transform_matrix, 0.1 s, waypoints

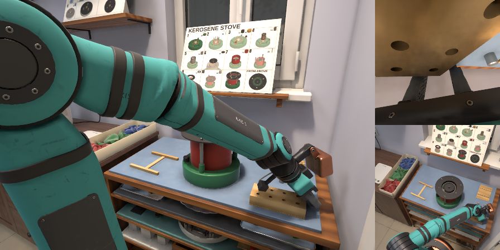R 556 -208 33, 47 -44 -77, 68 73 0, 36. Camera -87 -268 449, 73 61 -31, 63 -78 -3
matrix: -0.556 0.685 0.471 0.556 0.526 0.729 -0.438 -0.208 -0.643 0.004 -0.766 0.033; gripper: 0.036

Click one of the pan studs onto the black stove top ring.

matrix: -0.556 0.685 0.472 0.558 0.525 0.729 -0.439 -0.209 -0.645 0.004 -0.764 0.031; gripper: 0.008
